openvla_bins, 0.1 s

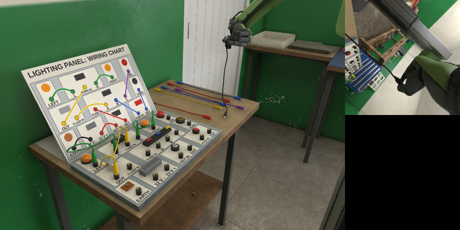R 200 -266 964, -75 24 -61, 65 46 -61, 1, tips 15 36 124, 16 58 124, 7 45 63, -10 44 56. Camera 1332, 1 -88 -47

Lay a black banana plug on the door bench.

118 127 135 129 142 125 0 128 128 128 128 128 128 128 128 128 128 128 128
